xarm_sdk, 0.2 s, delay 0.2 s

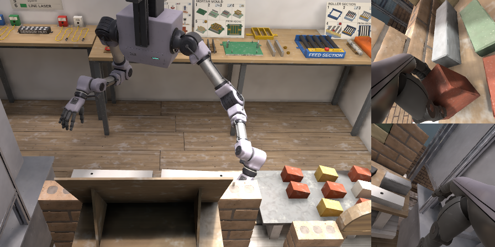R 373 -273 192, 34 0 -94, 94 0 34, 96, tips 15 -12 123, 26 105 124, 5 106 125, -16 106 122, -40 102 103. L 487 613 78, 17 24 -96, -80 60 1, 50, tips 15 -13 125, 23 -78 125, 5 -78 125, -14 -79 122, -35 -78 109. Base. Camera 1484 636 1297, -75 -22 -63, -31 95 3
right.set_servo_cartesian([372.9, -272.6, 191.6, 160.0, 0.1, 90.1])
right.set_gripper_position(850)
right.move_thumb(15.1, -12.1, 123.1)
right.move_index(25.9, 105.5, 124.4)
right.move_middle(5.0, 106.4, 125.3)
right.move_ring(-16.1, 106.3, 121.7)
right.move_little(-39.7, 102.1, 103.1)
left.set_servo_cartesian([486.7, 612.9, 78.2, 179.4, 16.9, -127.3])
left.set_gripper_position(442)
left.move_thumb(14.9, -12.8, 124.6)
left.move_index(23.3, -77.5, 125.4)
left.move_middle(5.0, -78.0, 125.4)
left.move_ring(-13.6, -78.5, 121.7)
left.move_little(-34.5, -77.7, 108.9)
base.move(0.0, 0.0, 0.0)

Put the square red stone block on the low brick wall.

right.set_servo_cartesian([372.5, -272.2, 191.7, 160.0, 0.0, 90.1])
right.move_thumb(15.0, -12.0, 123.1)
right.move_index(25.9, 105.4, 124.4)
right.move_middle(5.0, 106.3, 125.3)
right.move_ring(-16.1, 106.2, 121.8)
right.move_little(-39.7, 102.0, 103.2)
left.set_servo_cartesian([489.1, 596.0, 159.3, 179.8, 17.1, -124.1])
left.set_gripper_position(312)
left.move_thumb(17.6, -49.8, 114.6)
left.move_index(21.3, -56.9, 120.6)
left.move_middle(5.0, -65.7, 122.3)
left.move_ring(-13.5, -72.7, 120.7)
left.move_little(-34.2, -73.5, 109.0)
base.move(0.1, 0.0, 0.0)
